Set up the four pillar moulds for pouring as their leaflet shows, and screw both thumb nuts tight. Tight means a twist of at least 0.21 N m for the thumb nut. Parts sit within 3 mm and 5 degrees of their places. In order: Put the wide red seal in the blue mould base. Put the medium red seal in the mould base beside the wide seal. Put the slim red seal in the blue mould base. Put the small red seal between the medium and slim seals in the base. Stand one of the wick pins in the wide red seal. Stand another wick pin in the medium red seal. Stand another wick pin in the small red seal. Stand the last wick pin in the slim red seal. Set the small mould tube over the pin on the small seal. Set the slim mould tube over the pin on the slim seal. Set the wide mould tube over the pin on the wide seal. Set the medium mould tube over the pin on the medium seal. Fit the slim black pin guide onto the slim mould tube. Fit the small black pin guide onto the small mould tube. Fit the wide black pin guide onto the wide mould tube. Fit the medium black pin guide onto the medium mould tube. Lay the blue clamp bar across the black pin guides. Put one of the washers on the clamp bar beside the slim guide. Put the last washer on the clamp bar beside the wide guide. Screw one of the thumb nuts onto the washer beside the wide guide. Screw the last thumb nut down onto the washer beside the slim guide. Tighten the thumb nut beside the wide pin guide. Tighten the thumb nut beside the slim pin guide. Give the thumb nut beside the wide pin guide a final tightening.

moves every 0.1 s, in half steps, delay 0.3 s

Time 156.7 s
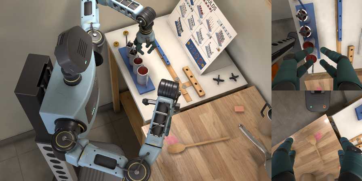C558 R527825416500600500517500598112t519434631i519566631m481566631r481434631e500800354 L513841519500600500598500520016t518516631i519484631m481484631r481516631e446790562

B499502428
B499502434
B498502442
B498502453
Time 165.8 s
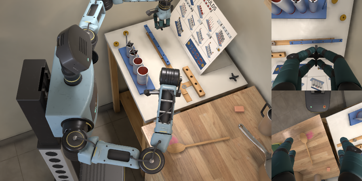C558 R530825432500600500500500600112t519434631i519566631m481566631r481434631e512800363 L531842562492600504465494593001t518507631i519490631m481490631r481507631e460798562

hold
hold
hold
L493488482500512500500
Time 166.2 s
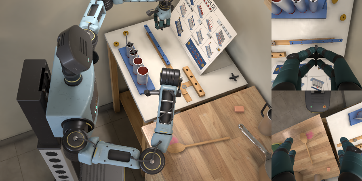C558 R530825432500600500500500600112t519434631i519566631m481566631r481434631e512800363 L531842561492600504465493593001t518507631i519490631m481490631r481507631e460798562

L484480460500528500500
L467482422500556500500
L452494386500584500500
L439506354500608500500t500494497m500510495r500492496
L429512334500624502500
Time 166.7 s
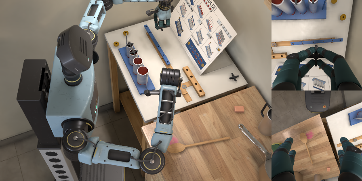C558 R530825432500600500500500600112t519434631i519566631m481566631r481434631e512800363 L531841560492600504469493595001t518507631i519490631m481490631r481507631e459798562

L424514325500632502500
L423514322500634502500
L425514331498628502500
L432514347498618502500
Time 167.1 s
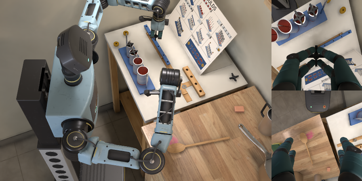C558 R530825432500600500500500600112t519434631i519566631m481566631r481434631e512800363 L523841540496600509519492598001t518507631i519490631m481490631r481508631e455797563

L445518380498592502500
L462520416498566502500
L478518450498538502500
hold
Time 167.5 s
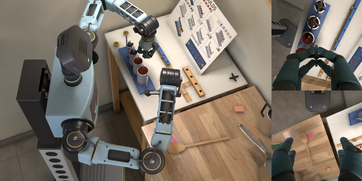C558 R530825432500600500500500600112t519434631i519566631m481566631r481434631e512800364 L513843515502599510577492564001t518508631i519490631m481490630r481508631e458798562

hold
hold
hold
hold
